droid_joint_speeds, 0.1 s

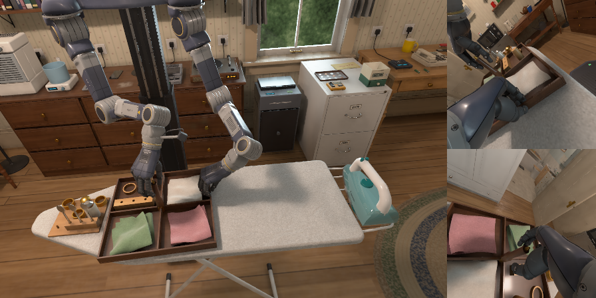R joints -39 33 -8 69 -31 -88 69, 506 56 999, 0 0 -100, 90 -43 0, 38, tips 15 20 125, 23 74 125, 6 73 125, -10 40 66, -21 39 60. L joints 41 28 -32 57 58 -95 -107, 447 234 906, 0 -14 -99, 1 99 -14, 1, tips 15 -39 124, 21 -55 126, 3 -55 125, -13 -56 121, -27 -50 109. Torso joints 772. Base. Camera 1123 263 1649, -77 3 -64, 8 100 -5

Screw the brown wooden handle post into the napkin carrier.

[0.46, -0.39, -0.09, 0.54, 0.79, 0.84, -1.87, 0.60, 0.000, 0.000, 0.000, 0.000, 0.000, 0.000, 0.000, 0.000, 0.000, 0.000, 0.000, 0.000, 0.000, 0.000, 0.000, 0.00, 0.00, 0.00, -0.01, 0.00, 0.00, 0.00, 1.00, 0.000, 0.000, 0.000, 0.000, 0.000, 0.000, 0.000, 0.000, 0.000, 0.000, 0.000, 0.000, 0.000, 0.000, 0.000, 0.000, 0.000, 0.000, 0.00]
